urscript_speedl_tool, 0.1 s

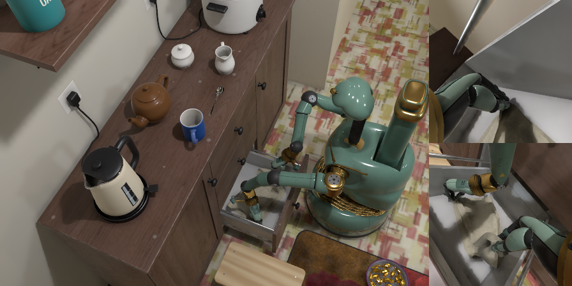R 134 1816 991, 18 97 -17, -96 21 17, 0, tips 12 34 106, 17 41 105, 2 39 106. L 9 1946 798, -2 98 -19, -51 15 85, 0, tips 12 -33 105, 18 -41 105, 4 -39 106. Camera 2068, -8 84 54, 100 10 0

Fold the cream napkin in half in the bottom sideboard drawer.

speedl(in_tool([0.000, 0.000, 0.000, 0.00, 0.00, 0.00]), a=5) # right
rq_move(255) # right
set_thumb([0.000, 0.000, 0.000]) # right
set_index([0.000, 0.000, 0.000]) # right
set_middle([0.000, 0.000, 0.000]) # right
speedl(in_tool([0.006, -0.003, -0.005, 0.00, 0.00, 0.00]), a=5) # left
rq_move(255) # left
set_thumb([0.000, 0.000, 0.000]) # left
set_index([0.000, 0.000, 0.000]) # left
set_middle([0.000, 0.000, 0.000]) # left
